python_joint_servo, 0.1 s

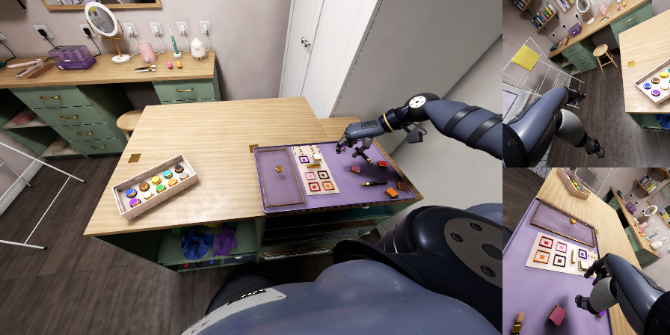R joints 82 101 -93 96 125 -61 -67, 387 -510 81, 1 0 -100, 65 76 1, 23, tips 15 20 124, 15 74 125, 6 43 73, -10 39 63, -21 38 57. L joints 85 95 -46 126 87 -94 44, 381 421 310, 0 0 -100, -97 -26 0, 96, tips 15 12 123, 21 -106 124, 4 -106 125, -13 -107 122, -28 -104 102. Torso joints 687. Camera 120 -28 532, 58 -23 -78, -37 -93 0
right.servo_j([1.437, 1.759, -1.621, 1.670, 2.181, -1.060, -1.172])
right.gripper.move(0.023)
right.move_thumb(0.015, 0.020, 0.124)
right.move_index(0.015, 0.074, 0.125)
right.move_middle(0.006, 0.043, 0.073)
right.move_ring(-0.010, 0.039, 0.063)
right.move_little(-0.021, 0.038, 0.057)
left.servo_j([1.477, 1.666, -0.807, 2.197, 1.512, -1.648, 0.763])
left.gripper.move(0.096)
left.move_thumb(0.015, 0.012, 0.123)
left.move_index(0.021, -0.106, 0.124)
left.move_middle(0.004, -0.106, 0.125)
left.move_ring(-0.013, -0.107, 0.122)
left.move_little(-0.028, -0.104, 0.102)
torso.move(0.687)

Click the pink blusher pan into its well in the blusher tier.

right.servo_j([1.420, 1.856, -1.642, 1.686, 2.187, -0.999, -1.142])
right.gripper.move(0.024)
right.move_thumb(0.015, 0.019, 0.124)
right.move_index(0.015, 0.074, 0.126)
right.move_ring(-0.010, 0.039, 0.064)
right.move_little(-0.021, 0.038, 0.058)
left.servo_j([1.475, 1.670, -0.809, 2.200, 1.511, -1.643, 0.763])
